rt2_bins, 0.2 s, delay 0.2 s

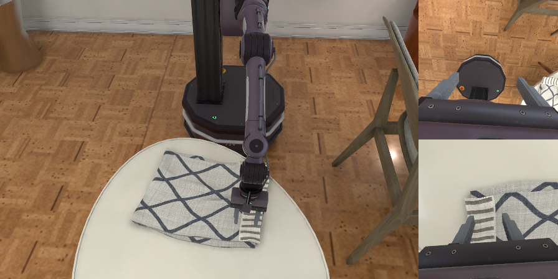R 93 -837 417, -6 -17 -98, -100 3 5, 52. L 372 -49 875, 0 0 -100, 0 -100 0, 110. Camera 86 -1522 1489, -10 69 -71, 99 11 -3

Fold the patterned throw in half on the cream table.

0 136 126 126 128 127 125 135 128 128 128 128 128 128 0
